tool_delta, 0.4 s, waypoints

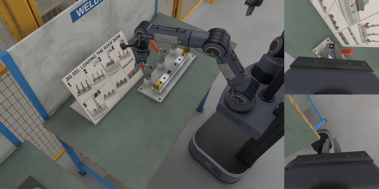R 685 922 1298, 0 100 0, 85 0 53, 13. L -24 895 819, -14 99 -3, -20 0 98, 16. Base. Camera 1085, 0 81 58, 100 0 0

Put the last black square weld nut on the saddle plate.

R500500500 L416502469495499532484 B500500500
